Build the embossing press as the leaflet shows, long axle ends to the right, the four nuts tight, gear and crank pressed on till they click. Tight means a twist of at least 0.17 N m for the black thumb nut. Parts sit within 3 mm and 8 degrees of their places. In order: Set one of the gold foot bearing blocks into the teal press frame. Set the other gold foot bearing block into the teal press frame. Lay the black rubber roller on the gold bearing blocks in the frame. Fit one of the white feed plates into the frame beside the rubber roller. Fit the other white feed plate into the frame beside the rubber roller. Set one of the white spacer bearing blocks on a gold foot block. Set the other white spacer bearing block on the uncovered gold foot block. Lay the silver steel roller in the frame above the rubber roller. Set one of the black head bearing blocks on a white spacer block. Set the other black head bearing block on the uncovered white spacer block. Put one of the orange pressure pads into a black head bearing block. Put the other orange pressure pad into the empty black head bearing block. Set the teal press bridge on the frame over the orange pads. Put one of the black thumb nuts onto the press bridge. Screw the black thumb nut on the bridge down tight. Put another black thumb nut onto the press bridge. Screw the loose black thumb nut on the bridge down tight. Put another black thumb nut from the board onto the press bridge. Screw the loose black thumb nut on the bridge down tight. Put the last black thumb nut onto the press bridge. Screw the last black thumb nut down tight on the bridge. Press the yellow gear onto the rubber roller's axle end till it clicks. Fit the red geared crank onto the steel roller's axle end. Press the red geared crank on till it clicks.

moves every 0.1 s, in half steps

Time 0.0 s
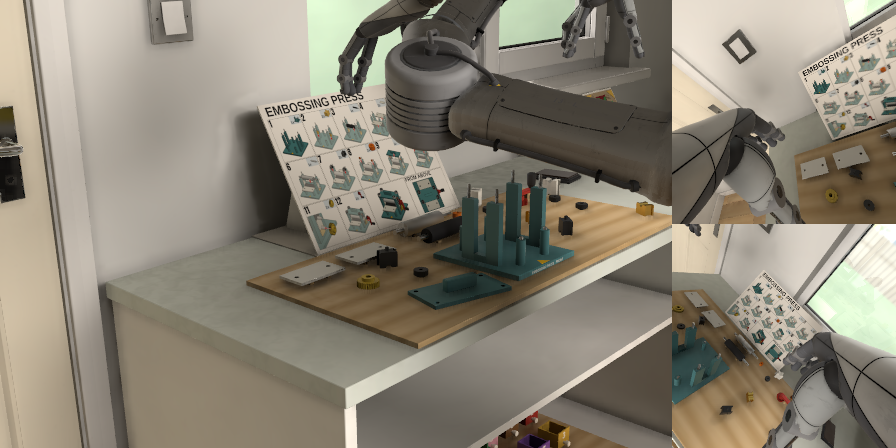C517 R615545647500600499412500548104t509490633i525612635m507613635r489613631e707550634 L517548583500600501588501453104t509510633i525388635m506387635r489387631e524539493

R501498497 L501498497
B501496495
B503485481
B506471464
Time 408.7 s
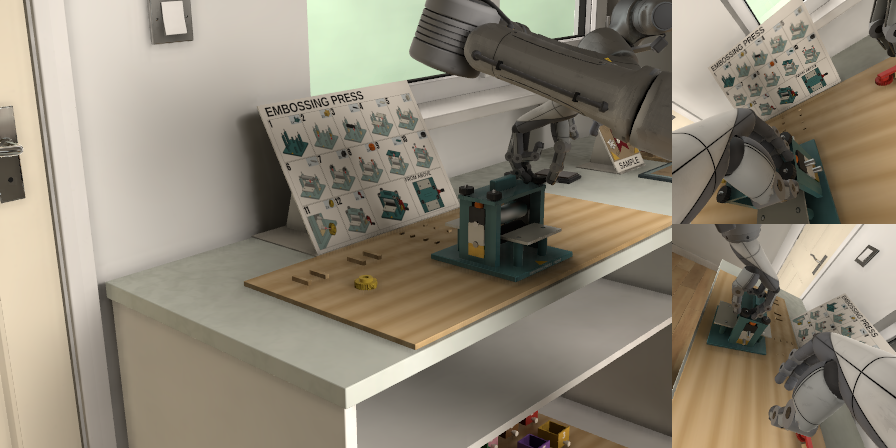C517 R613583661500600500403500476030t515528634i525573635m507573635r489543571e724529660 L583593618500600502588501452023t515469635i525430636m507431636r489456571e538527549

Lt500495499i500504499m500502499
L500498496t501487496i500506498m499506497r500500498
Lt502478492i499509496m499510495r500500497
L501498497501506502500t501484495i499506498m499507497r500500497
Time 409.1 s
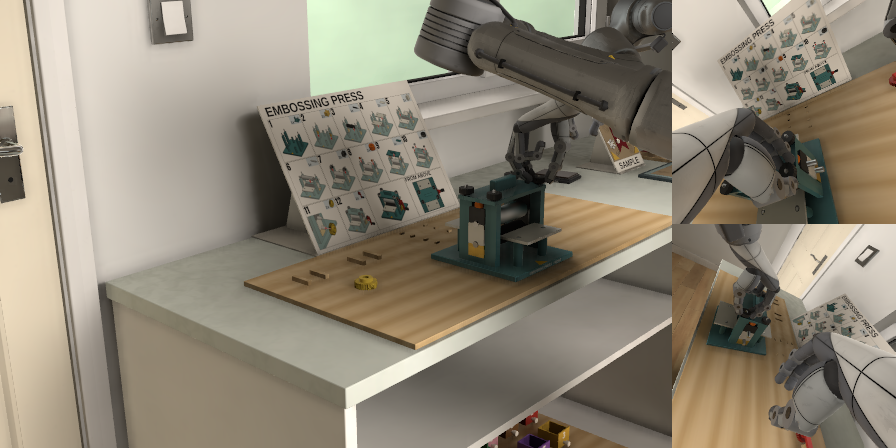C517 R612583661500600500403500475030t515528634i525573635m507573635r489543571e724529660 L583593618500600502590501456017t516466634i525434635m507432635r489456570e539527550

L499498498500530500500t501487496r500500497e483500480
L498498497500558500500t501485495i499506498m500507497r500500497
L500498496500584500500t501482494i499507498m500508497r500500497
L500498496500600500500t501481494r500500497
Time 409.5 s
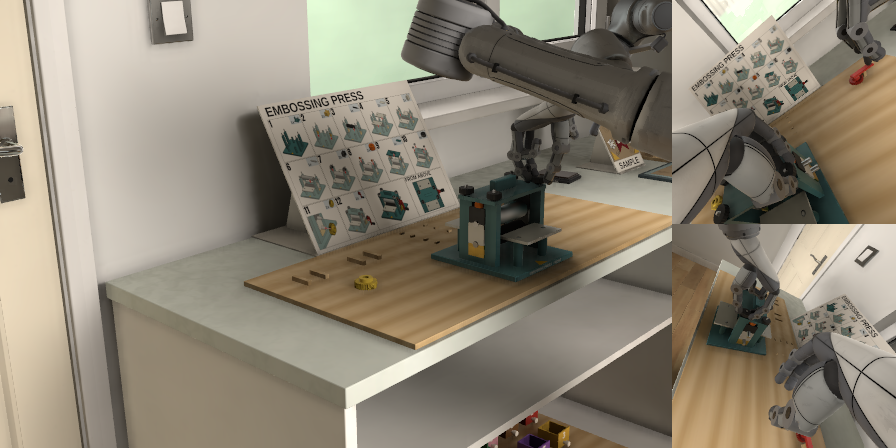C517 R613583661500600500403500476030t515528634i525573635m507573635r489543571e724529660 L583593618499600501572501431016t516465634i525435635m506433635r489456566e533528542

L498498497501606497500t501482494r500499497e445526414
L498498497501606497500t501482494r500499497
L499498498502606499500t501483495r500499497
L499498498502604496500t500484495
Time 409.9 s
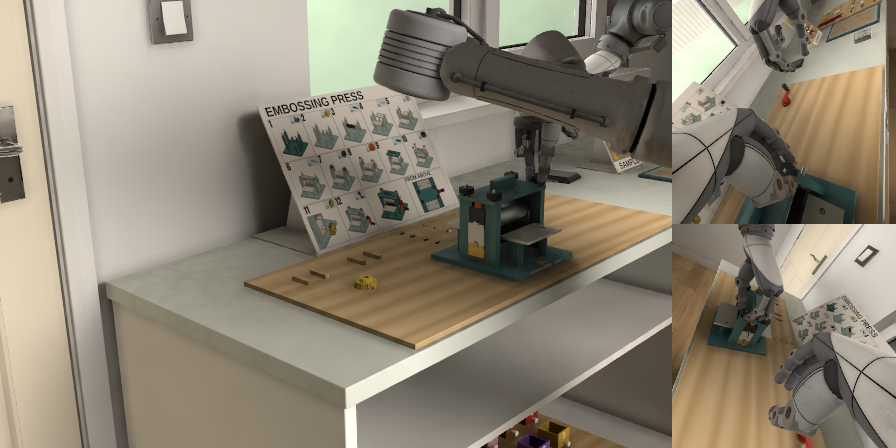C517 R612583661500600500403500476030t515528634i525573635m507573635r489543571e724529660 L582593618500600500502500400015t516465634i526435635m506433635r489455563e524532526

L499498498502596496500t500484495i499506498r500499498
L497496499501588497500t500484495m500507497
L498498501499590498500t500485495r500498499e495554524
L500498500501596497500t500485496e498592548
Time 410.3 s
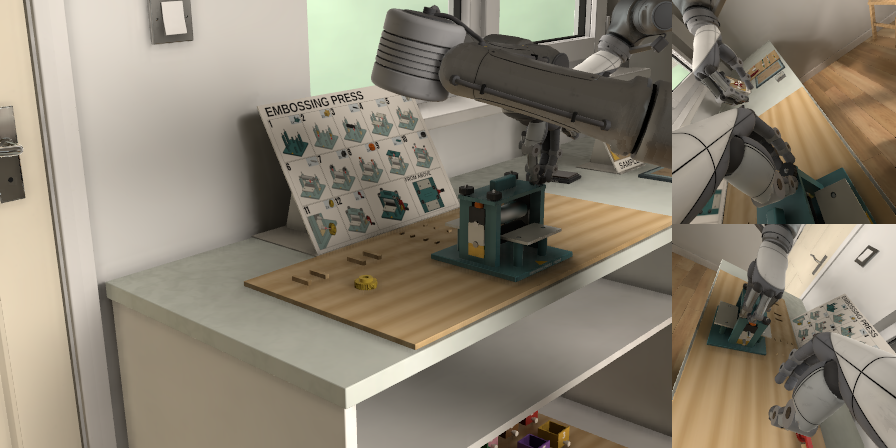C517 R613583661500600500403500476030t515528634i525573635m507573635r489543571e724530660 L582593619500600500436500423015t516465634i526435635m506433635r489454560e523534526

L500498500501602497500t500485495m501506498
L502498499499606498500t500485495
L503496501497608499500t499486495
L503496501497608499500t499486496e557524594
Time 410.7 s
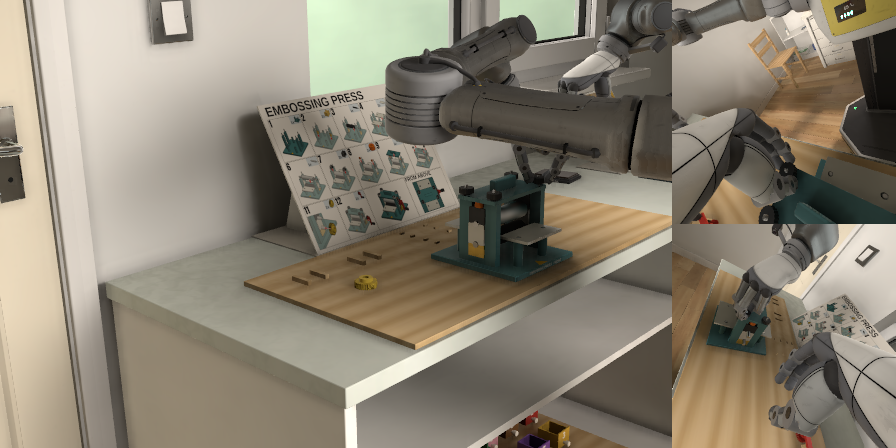C517 R612583661500600500403500476030t515528634i525573635m507573635r489543571e724529660 L582593619501600500401501489016t516465634i526435635m507432635r489453560e528548541

L503498501500606500500t499486496
L504496500498606501500t499486495e571498590
L503496498498596501500t499486495e568468576
L503498498498580501500t499486495i498506498e560444555
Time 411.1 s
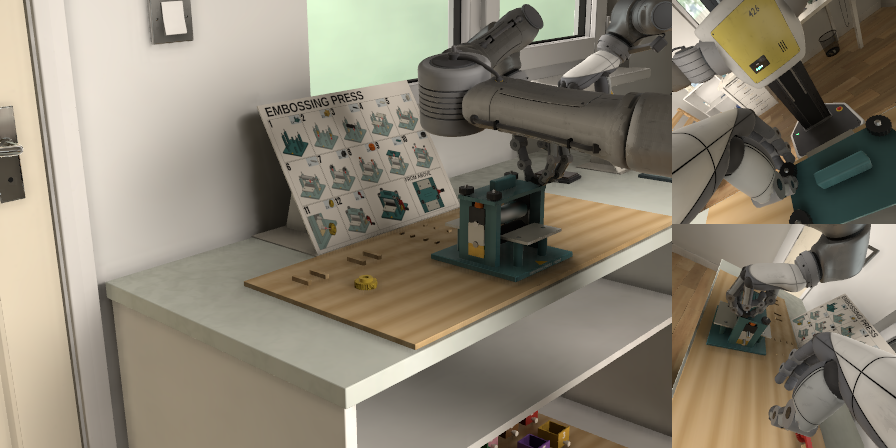C517 R612583661500600500403500475030t515528634i525573635m507573635r489543571e724529660 L583593620501600499422501563016t516465634i526435635m507433635r489453560e540547557

L503496498499552503500t499486496
L503496498499522503500t499484495i498507498m499507497e519508521
Lt500484495e505532509
L503496498500504500500t500492498i499504499m500504499e505530509
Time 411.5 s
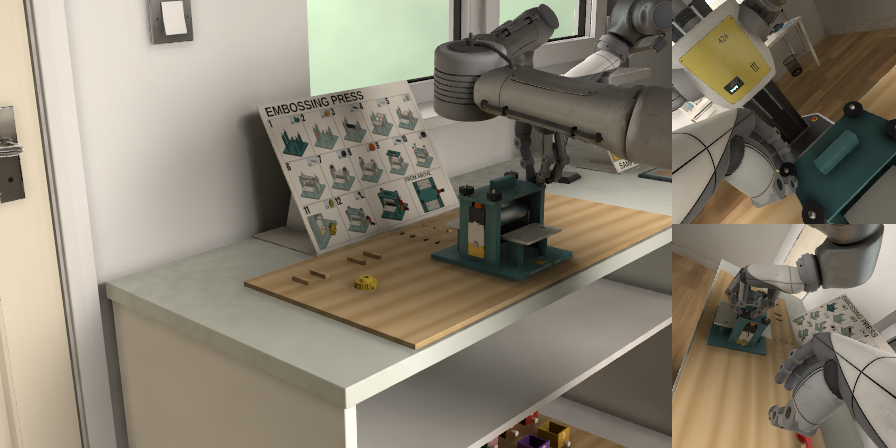C517 R612583661500600500403500475030t515528634i525573635m507573635r489543571e724529660 L583593620500600498445501584016t516465633i525434635m507433635r489453560e545545561

L503494498500508500500t500501500i500501500m501500500
L503496498500494500500i500500499m501500500
L503496498500466500500t500501500i500499500m500499500
L502496496500434500500t500501500
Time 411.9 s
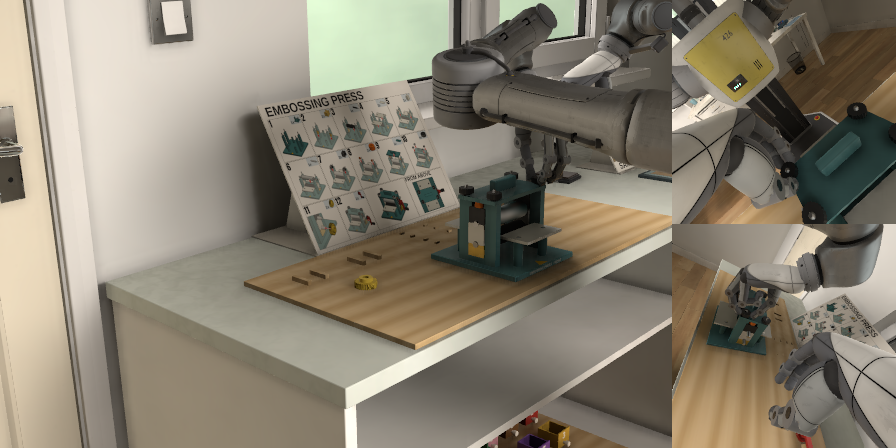C517 R613583661500600500403500476030t515528634i525573635m507573635r489543571e724529660 L583593620500600498438501579019t516467634i526433635m507431635r489453560e543547560

L500496496500410500500i500499500m500498500e449494444
L498498497502396499500t500503499i500498499m500497499
L497498495502392499500
L499498494502392499500m500498500e443480411
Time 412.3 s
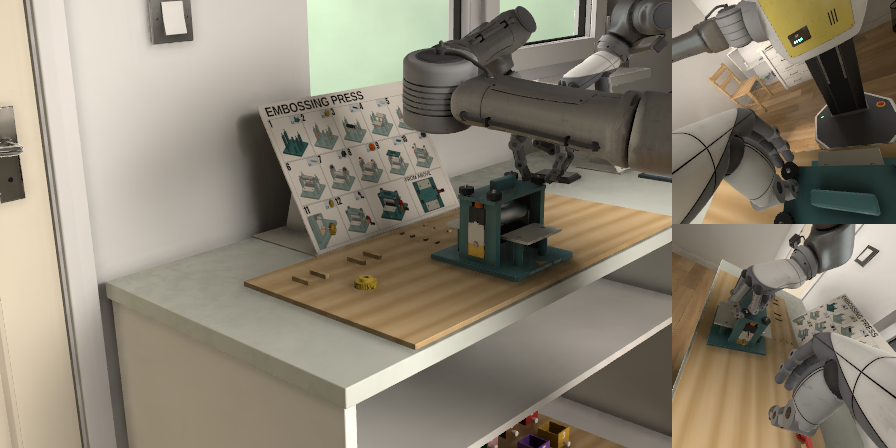C517 R612583661500600500403500476030t515528634i525573635m507573635r489543571e724529660 L582593620500600498401500517024t515470633i526431635m507429635r489453560e531545546

L500498496503392498500t500501500i500498500r500502504
L500498496503396498500t500500501i500498501m500499501r500501505e467452420
L500498496503400498500t500501501i500498501r500501506
L502496496503406498500r500501506
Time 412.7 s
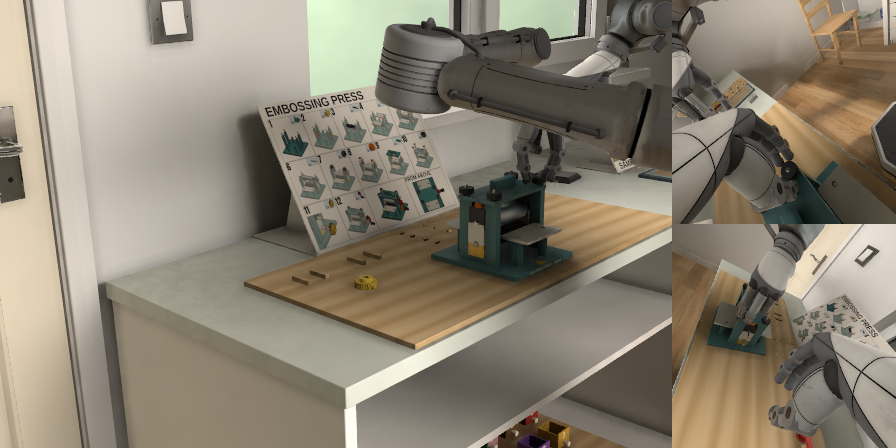C517 R612583661500600500403500476030t515528634i525573635m507573635r489543571e724529660 L582593619500600498414499449027t515471634i526428635m507427635r489454564e524534528

L503496494503412498500i500499500r500501505
L503498494502416499500r500502504e497482479
L503500494503412501500e491532501
L501502497503402501500
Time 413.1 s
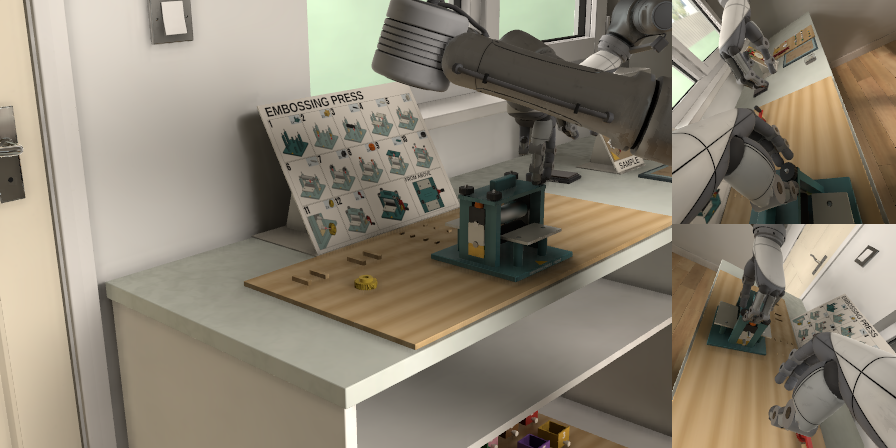C517 R613583661500600500403500476030t515528634i525573635m507573635r489543571e724529660 L582593618501600499472499404028t515472634i526427635m507427636r489456570e523529524

L501500497503394501500r500500501
L502500499503392501500
L502500499502392503500
L502498499500392504500m500501500
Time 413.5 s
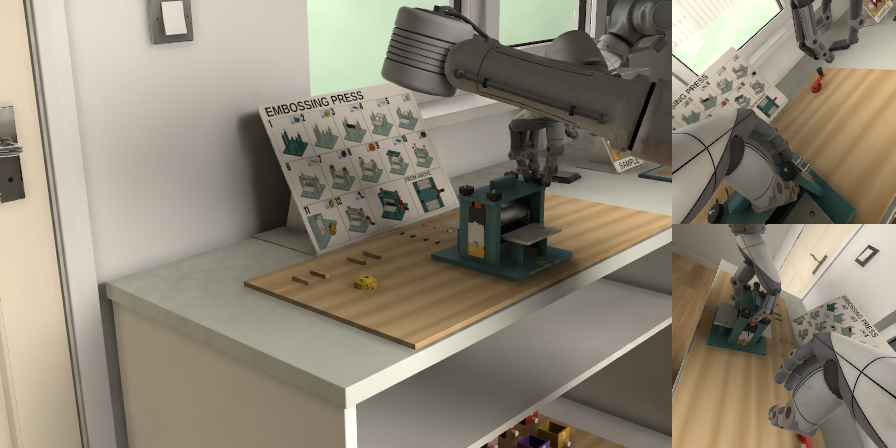C517 R612583661500600500403500476030t515528634i525573635m507573635r489543571e724529660 L582593617502600501550500413028t515472634i526427635m507427636r489457571e529531536

L502496499500404504500t500497500i500504500m500505500e560476583
L501496497500422504500t501496500i500505500m500506500
L498498497499448503500i500505500m500506500
L499498498t501497501i500505500
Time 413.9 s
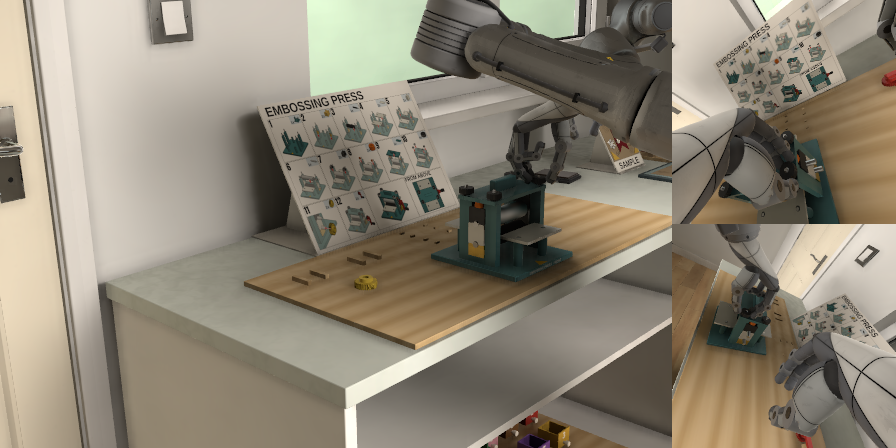C517 R613583661500600500403500475030t515528634i525573635m507573635r489543571e724529660 L583593618500600502588501452021t515469634i526431635m507432636r489457571e538527549

L499498498t500501500i500501500m500502499
Lt501491497i499504498m499505497r500500498
L501500497499516503500t502482494i498507497m499509496r500500497
L501498497498542501500t502481494i499508497r500500497
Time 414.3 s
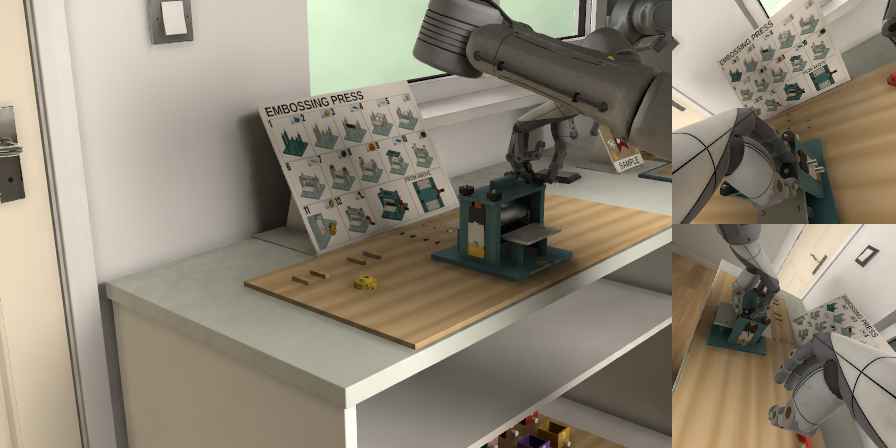C517 R612583661500600500403500475030t515528634i525573635m507573635r489543571e724529660 L583593618499600501588501452017t516467634i525434635m507434635r489456570e538527549

L501496497500568500500t501481494i499508498m500509497r500500497e458510448
L501498497502590499500t501484495i499507498m500508497r500500497
L501498497502602499500t501482494i499508497m500509496r500500497
L501498497501608497500t501480493i498509497r500500497e449526416
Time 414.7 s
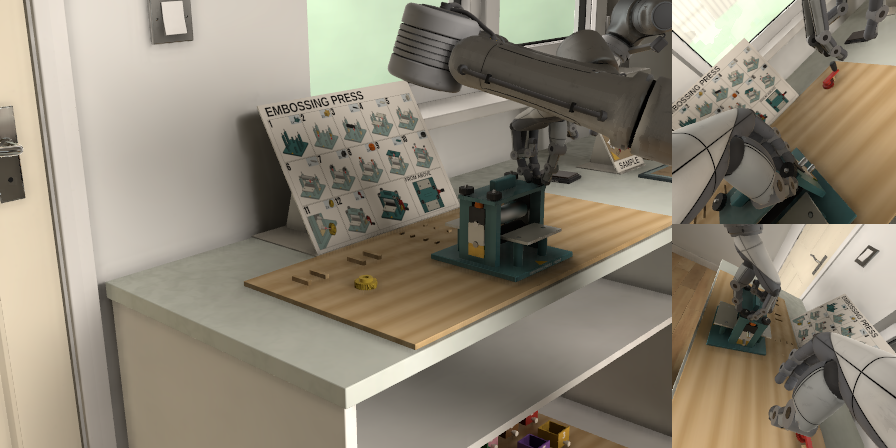C517 R612583661500600500403500476030t515528634i525573635m507573635r489543571e724529660 L582593618499600501543501410016t516467633i525434635m507434635r489456566e528531536

L501498497501608497500t501478493i498510497m499511496r500499497
L501498497501606497500t501479493r500499497
L501498497501600497500t501479493i499510497r500499497
L499498498501594497500t501480494m500510496r500499498
